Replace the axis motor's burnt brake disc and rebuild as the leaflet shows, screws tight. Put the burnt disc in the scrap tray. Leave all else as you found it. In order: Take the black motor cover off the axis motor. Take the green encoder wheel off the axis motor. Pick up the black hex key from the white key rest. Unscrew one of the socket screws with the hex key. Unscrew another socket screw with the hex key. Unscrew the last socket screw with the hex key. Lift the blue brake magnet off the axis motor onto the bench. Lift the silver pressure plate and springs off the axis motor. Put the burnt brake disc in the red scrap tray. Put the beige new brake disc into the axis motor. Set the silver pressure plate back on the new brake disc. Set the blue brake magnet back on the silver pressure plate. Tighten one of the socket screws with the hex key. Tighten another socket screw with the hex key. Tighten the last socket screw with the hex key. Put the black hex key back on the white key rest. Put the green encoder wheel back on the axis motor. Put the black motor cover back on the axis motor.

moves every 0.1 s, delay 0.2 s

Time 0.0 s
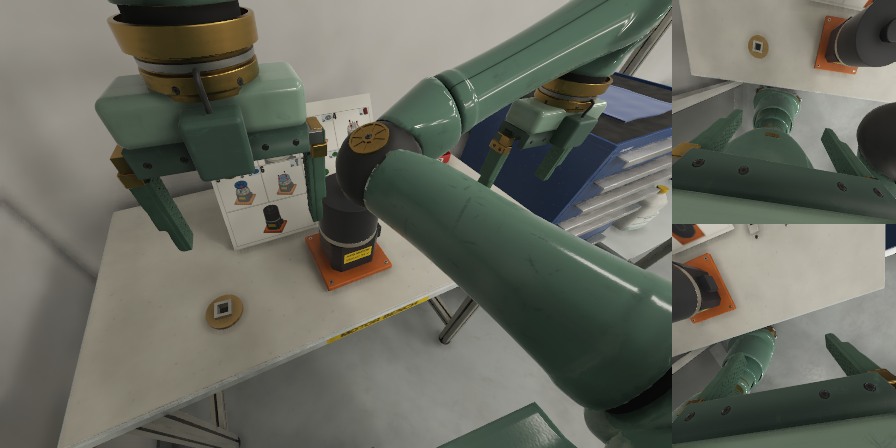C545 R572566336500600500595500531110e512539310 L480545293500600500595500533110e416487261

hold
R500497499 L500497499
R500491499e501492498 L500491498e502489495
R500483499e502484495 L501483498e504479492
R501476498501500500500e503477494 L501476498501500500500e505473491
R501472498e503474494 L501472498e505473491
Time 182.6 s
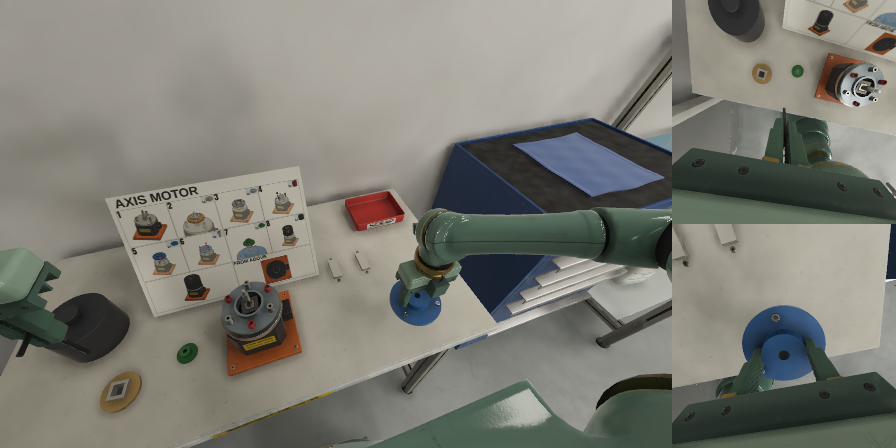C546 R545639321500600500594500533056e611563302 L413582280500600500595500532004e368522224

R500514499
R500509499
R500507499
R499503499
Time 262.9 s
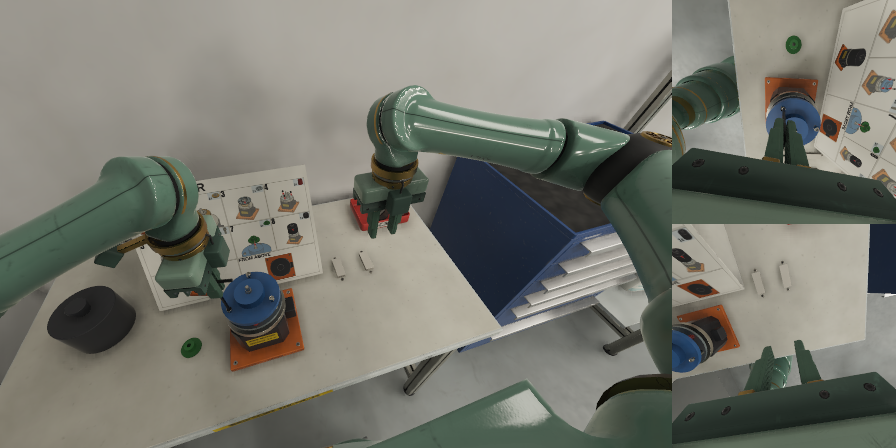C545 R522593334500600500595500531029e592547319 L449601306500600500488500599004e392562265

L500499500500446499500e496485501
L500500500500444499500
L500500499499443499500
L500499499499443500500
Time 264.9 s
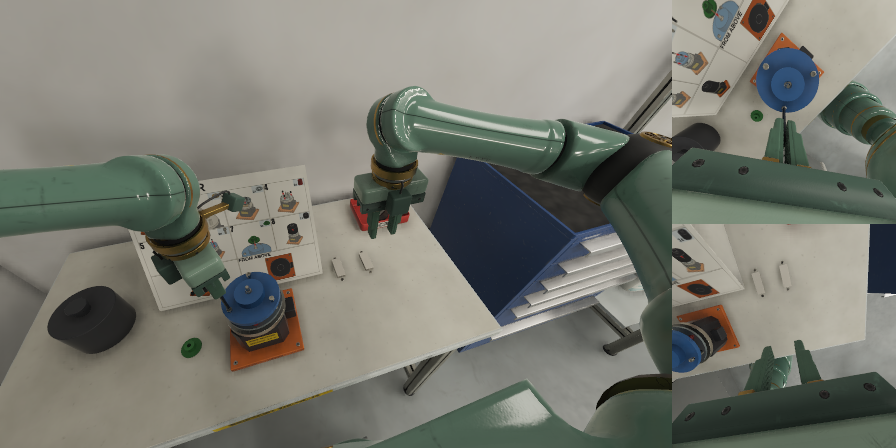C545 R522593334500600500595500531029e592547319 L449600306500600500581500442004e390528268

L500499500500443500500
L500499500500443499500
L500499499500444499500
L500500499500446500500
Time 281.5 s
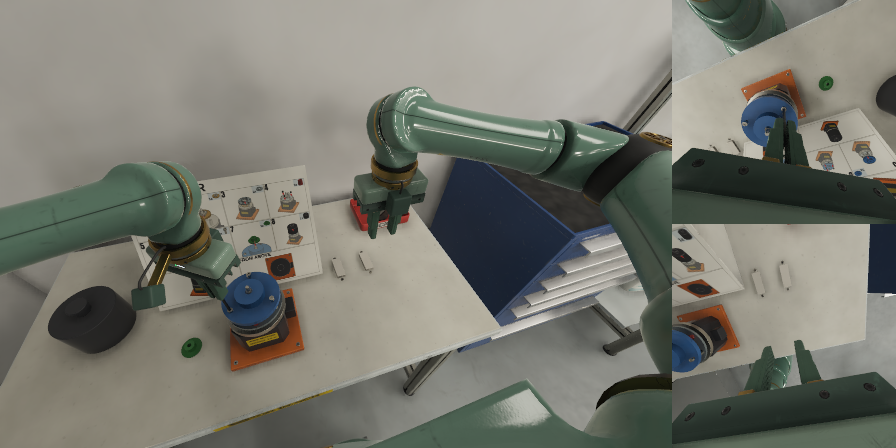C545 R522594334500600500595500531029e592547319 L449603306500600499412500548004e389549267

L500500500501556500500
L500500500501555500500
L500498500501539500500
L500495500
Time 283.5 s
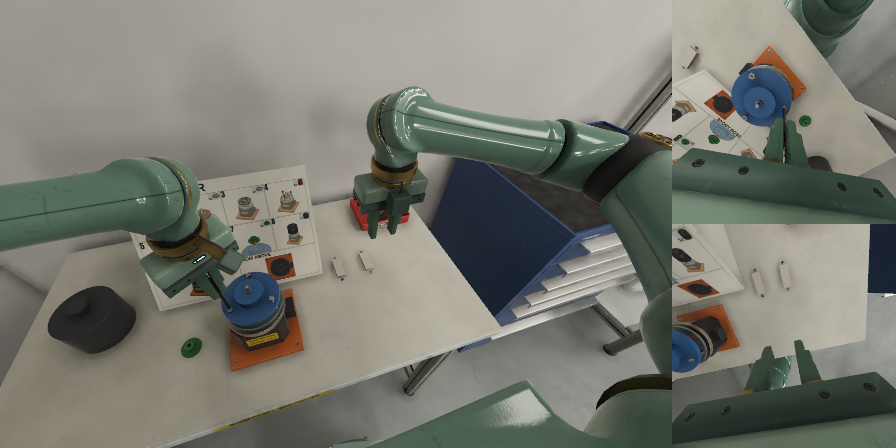C545 R522594334500600500595500531029e592547319 L449601306500600501453500411004e389536267

L500499500499443500500
L501499499500444500500
L500500499500443499500
L500500499500443500500
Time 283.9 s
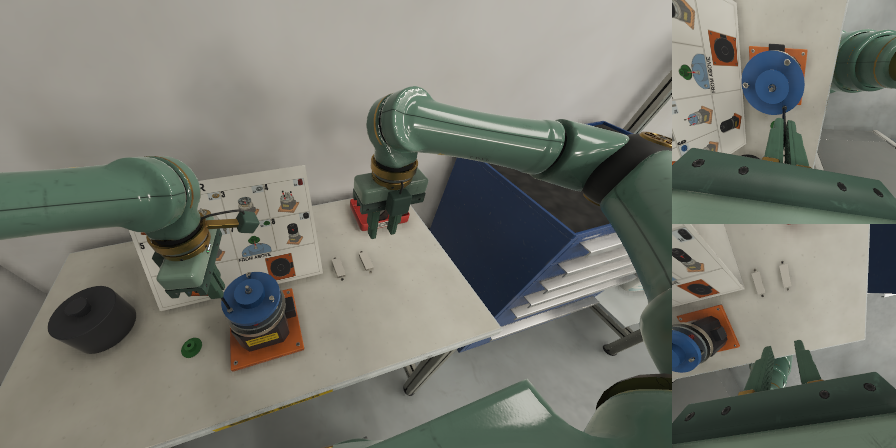C545 R522594334500600500595500531029e592547319 L449601306500600500533500405004e390529268

L500499500500443500500
L501499500500444500500
L500499499500444499500
L500500499500443499500
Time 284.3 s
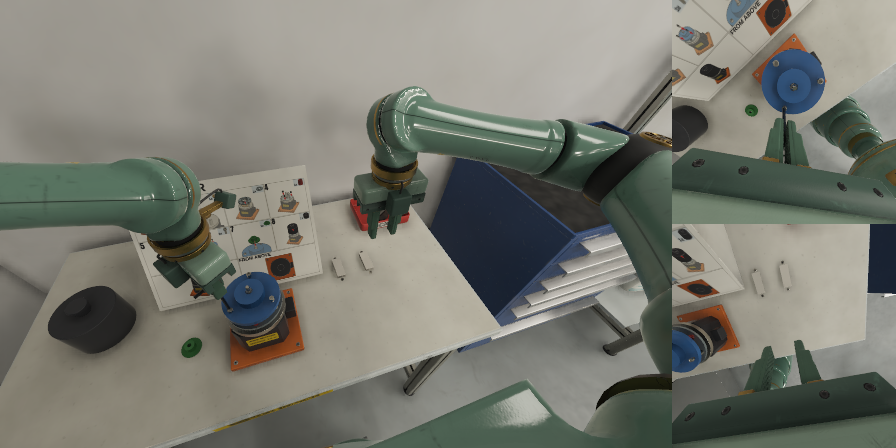C545 R522594334500600500595500531029e592547319 L449601306500600500591501459004e393522268

L500500499500443499500
L500499500500443500500
L500499500499446500500
L500499500500463500500
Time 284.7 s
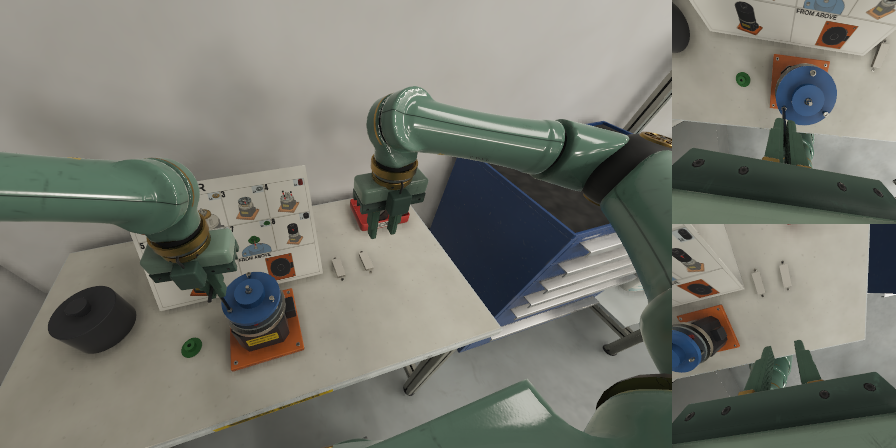C545 R522593334500600500595500531029e592547319 L449601306500600500592500539004e396515269

hold
hold
L500500499500500500500
hold
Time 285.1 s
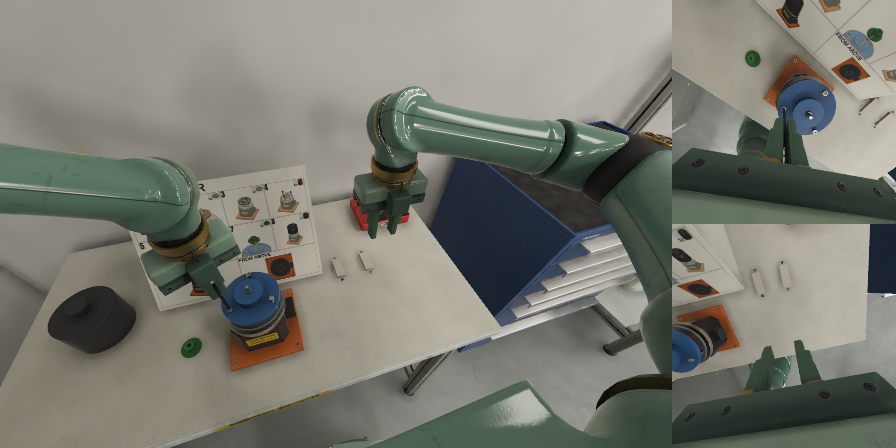C545 R522593334500600500595500531029e592547319 L449601307500600500575500566004e398512269

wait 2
L500500499
L501502499
L501503499
L500503500
L500502500
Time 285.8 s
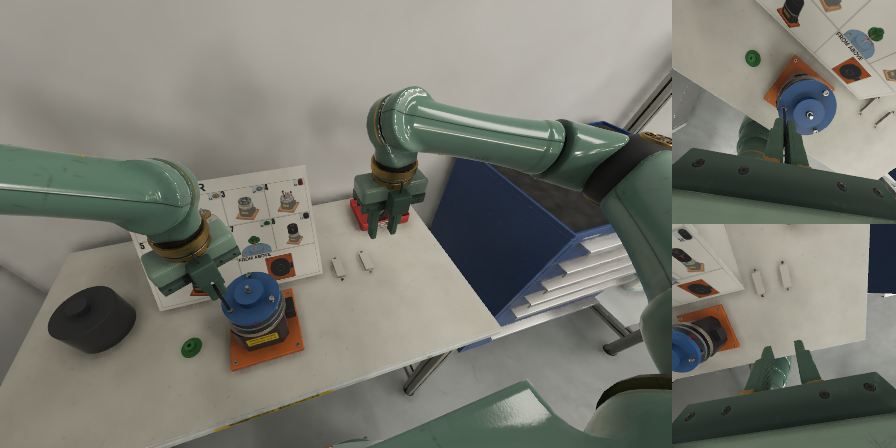C545 R522593334500600500595500531029e592547319 L449602306500600500575500566004e398512269

L500502499500502499500
L500501499500520500500
L500500499500541500500
L501500500500554500500
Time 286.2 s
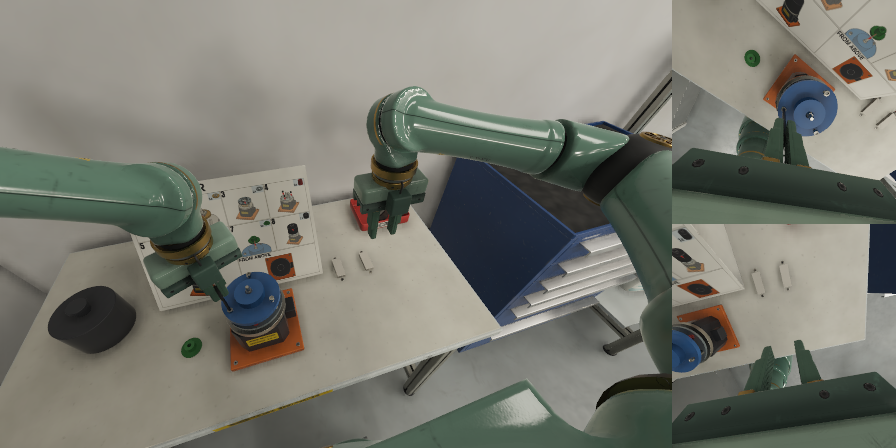C545 R522593334500600500595500531029e592547319 L449603306500600500577500564004e397514269

L500500500500556500500
L500500500500556500500
L500500500500556500500
L500500500500556500500
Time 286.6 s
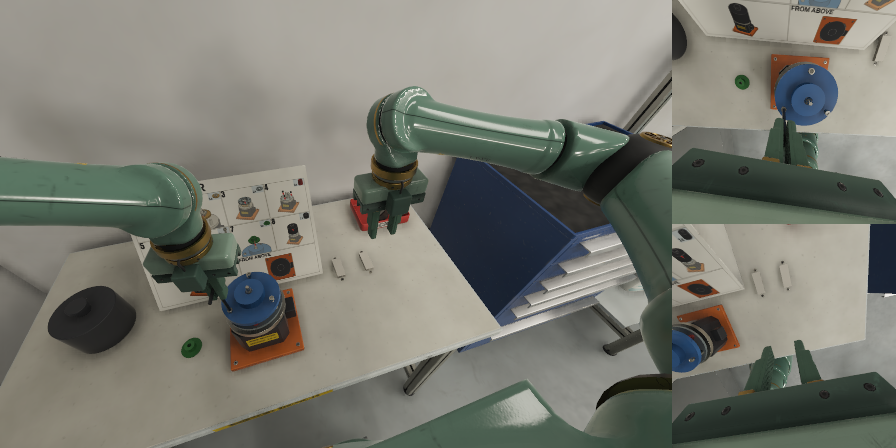C545 R522593334500600500595500531029e592547319 L449603306500600500600500493004e394521269

L500499500501556500500
L501499500501556500500
L501499500501556500500
L501500500500556500500
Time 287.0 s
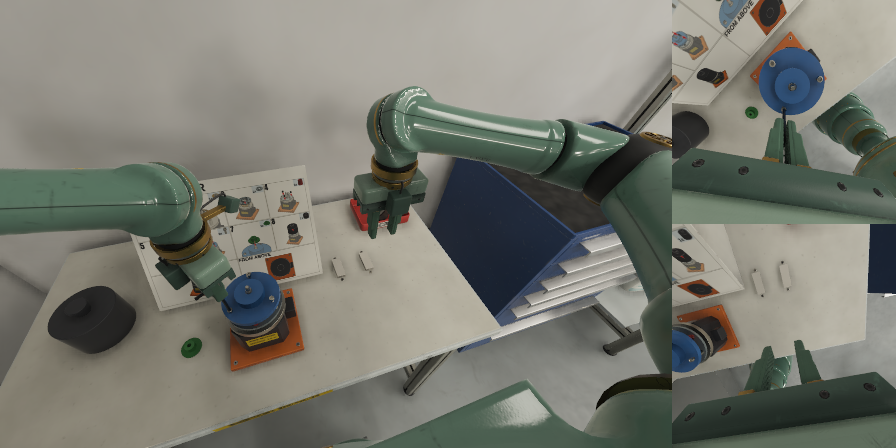C545 R522593334500600500595500531029e592547319 L449603306500600500564500423004e391528268

L500500500501556500500
L500500500501556500500
L500500500501557500500
L500500500500556500500
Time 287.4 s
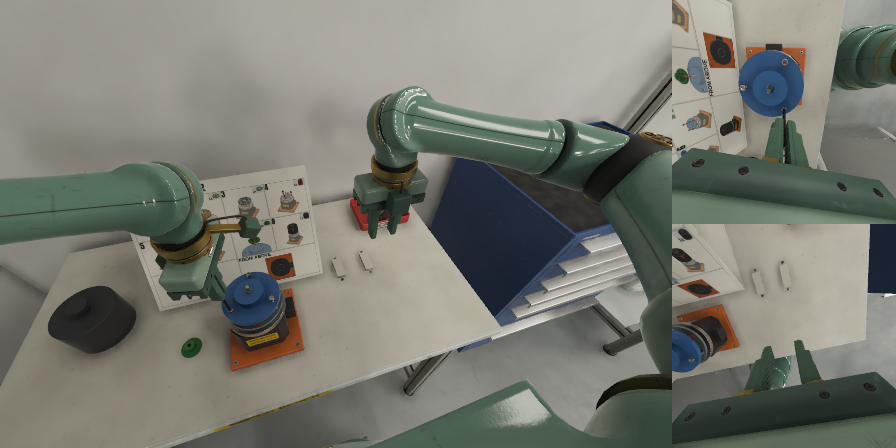C545 R522593334500600500595500531029e592547319 L449603306500600500489500401004e389534268

L500500500501556500500
L500500500501556500500
L500500500501557500500
L500500501501557500500
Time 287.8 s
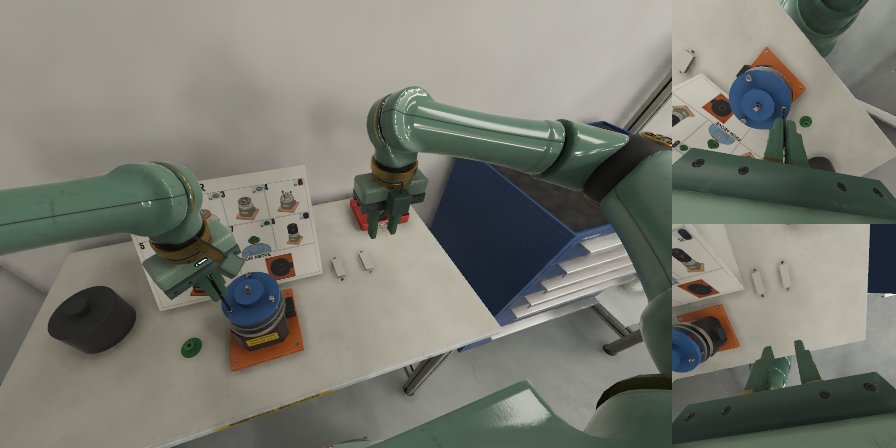C545 R522593334500600500595500531029e592547319 L449603306500600500420500440004e389540267

L500500501501557500500
L500500500501556500500
L501500500501555500500
L501500500501556500500
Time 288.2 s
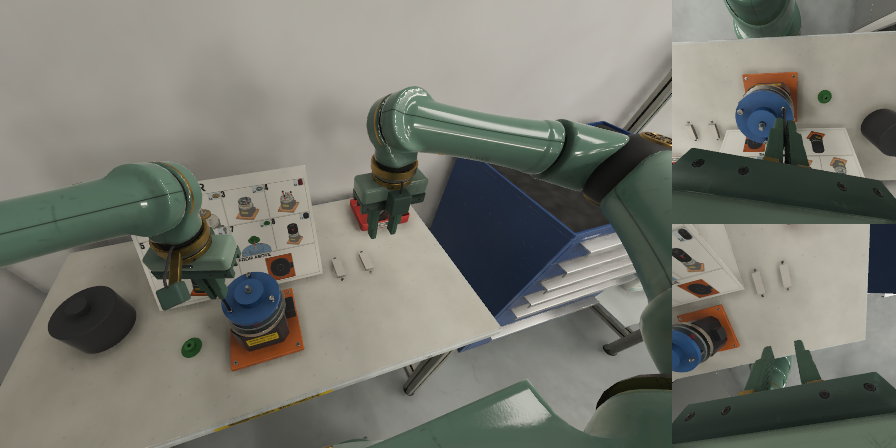C545 R522593334500600500595500531029e592547319 L449603306500600499401500517004e389547267

L500500500501557500500
L500500500501556500500
L500499500501554500500
L500498500501536500500
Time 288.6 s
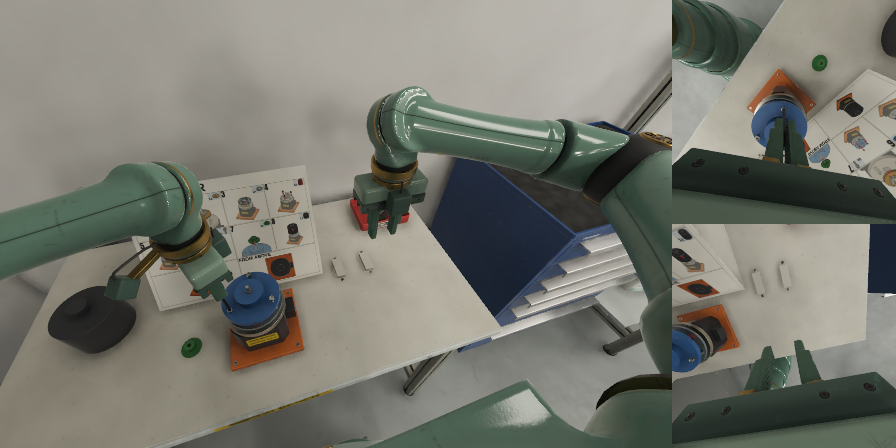C545 R522593334500600500595500531029e592547319 L449603306500600499436500577004e389551266

L500495500501515500500
L500494500500499500500
L501495500500479500500
L501498500500459500500
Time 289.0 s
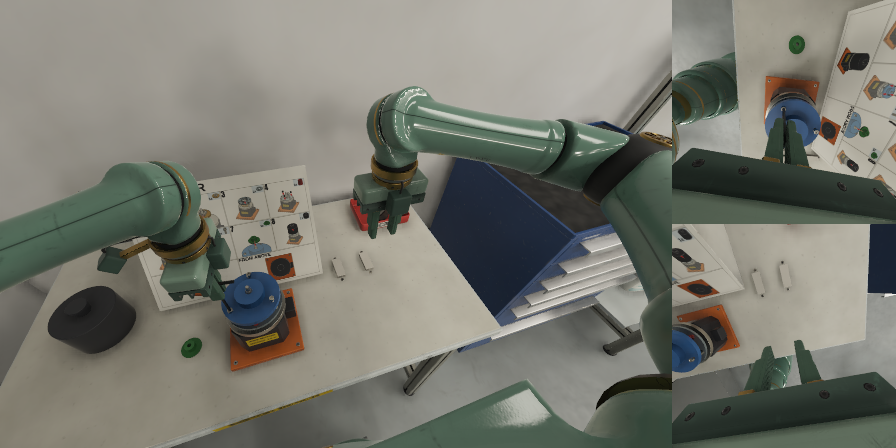C545 R522593334500600500595500531029e592547319 L449602306500600500483500598004e390554266

L500499499500448500500e498488501
L500500499499446499500
L500500499499446499500
L500499500500446500500
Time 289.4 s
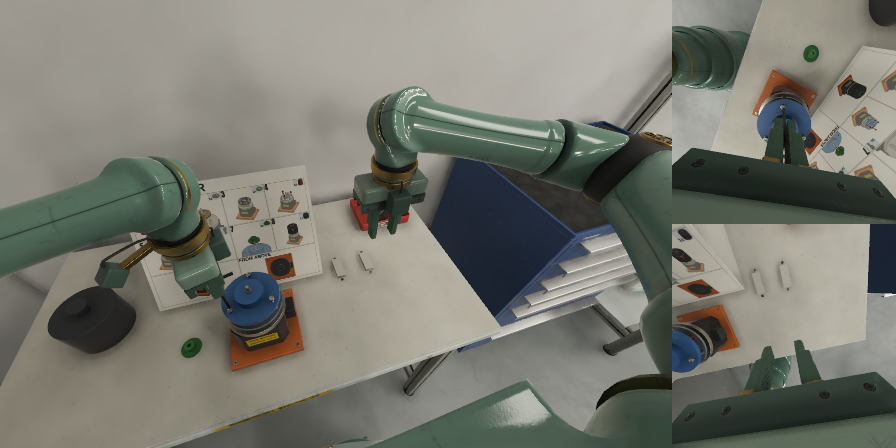C545 R522593334500600500595500531029e592547319 L449601306500600500432500573004e389549266

L500499499500446500500
L500499499500446500500
L500499499500446499500
L500499500500446499500
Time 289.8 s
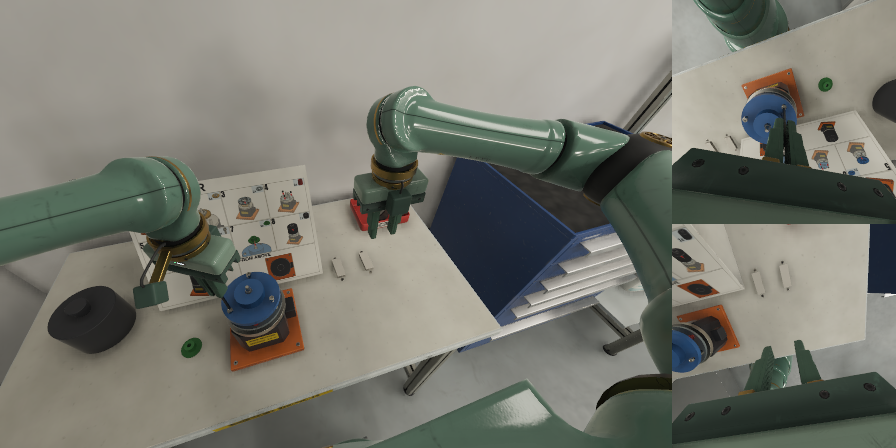C545 R522593334500600500595500531029e592547319 L449601306500600500400500504004e389542267

L500500500499447499500
L500500499499446500500
L501499499499446500500
L501499499500447500500
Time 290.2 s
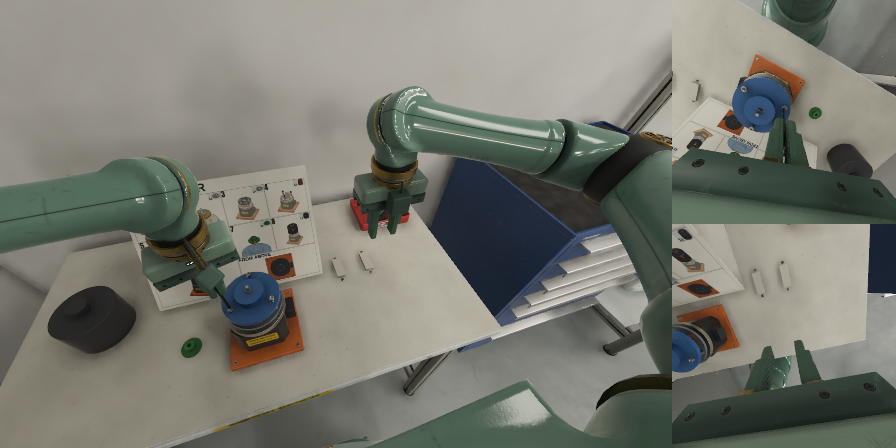C545 R522593334500600500595500531029e592547319 L449601306500600500426500433004e389536267

L501499500500447500500
L500500499500446500500
L500500499500446499500
L500499499500446499500
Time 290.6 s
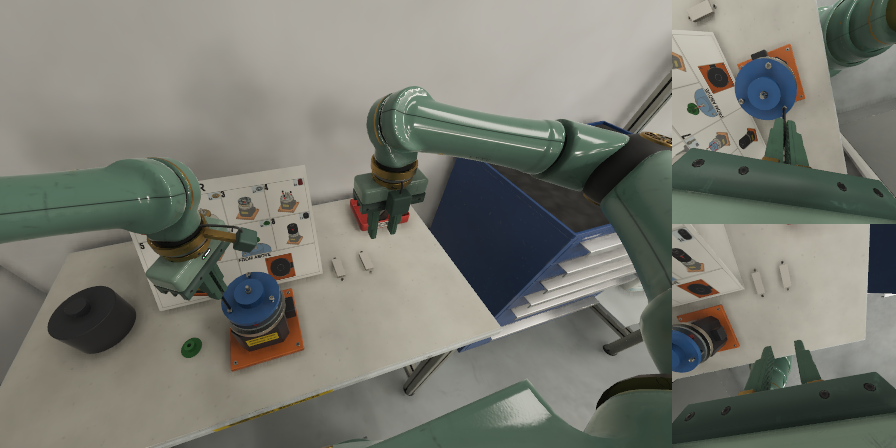C545 R522593334500600500595500531029e592547319 L449601306500600500494500400004e390530268

L500499500499446499500
L500500500499447500500
L501500500499446500500
L501499499500450500500
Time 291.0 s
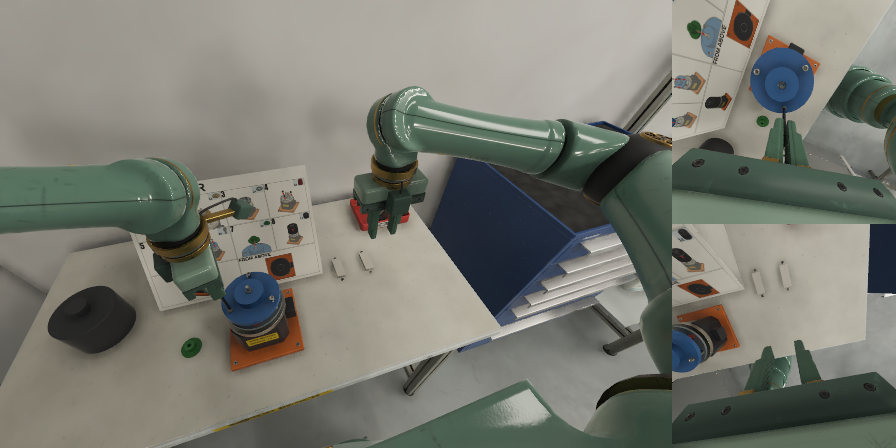C545 R522593334500600500595500531029e592547319 L449601306500600500566500425004e392523268

L500499499500468500500
L500499499500488500500
hold
L500500500500500500500
